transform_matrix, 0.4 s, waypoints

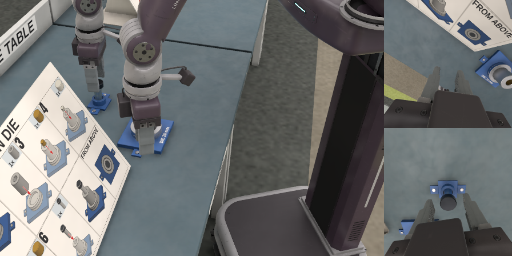R 572 -159 79, 0 0 -100, -31 -95 0, 58. L 504 188 151, 1 0 -100, 0 -100 0, 32. Base. Camera 607 899 781, -21 -74 -64, -97 25 3
right matrix: 0.952 -0.307 -0.002 0.572 -0.307 -0.952 -0.002 -0.159 -0.001 0.002 -1.000 0.079; gripper: 0.058
left matrix: 1.000 0.001 0.006 0.504 0.001 -1.000 -0.001 0.188 0.006 0.001 -1.000 0.151; gripper: 0.032
base: 0.000 0.000 0.000

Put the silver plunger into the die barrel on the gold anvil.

right matrix: 0.952 -0.306 0.001 0.571 -0.306 -0.952 -0.001 -0.159 0.001 0.001 -1.000 0.066
left matrix: 1.000 0.000 -0.001 0.504 0.000 -1.000 -0.001 0.189 -0.001 0.001 -1.000 0.151
base: 0.000 0.000 0.001
